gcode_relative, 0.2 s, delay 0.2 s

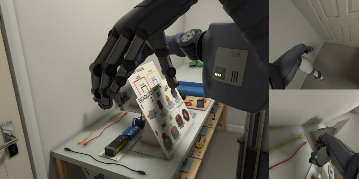R 225 -667 80, -41 -4 -91, -46 -86 24, 12, tips 17 27 107, 17 66 108, 6 43 74, -10 40 66, -21 39 60. L 575 236 502, 0 0 -100, -100 0 0, 96, tips 15 12 123, 21 -106 124, 4 -106 125, -13 -107 122, -28 -104 102. Camera 718 513 600, -42 -86 -31, -89 45 -4

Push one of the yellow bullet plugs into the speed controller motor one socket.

T1 G91 G1 X-1.9 Y-8.6 Z-1.8 A1.3 B4.5 C6.8 S12.8
